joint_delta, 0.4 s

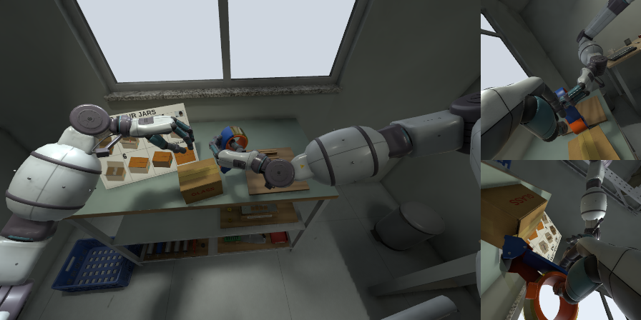R joints 103 57 -121 128 -54 -44 43, 659 -85 1087, 100 6 -3, -6 99 8, 12, tips 23 41 152, 33 76 154, 8 71 153. L joints 54 36 -28 105 100 -70 -45, 646 54 1098, 5 -50 -86, -8 86 -50, 10, tips 21 -43 153, 30 -73 155, 6 -73 154. Torso joints 523. Base. Head -14 46. Camera 161 -20 1499, 68 -17 -72, -25 -97 0

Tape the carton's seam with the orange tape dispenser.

R532464464505580491390488t496529488i498484494m499487493 L501499499500499500501499t500500500i499499500m500500500 B500500500 E500499
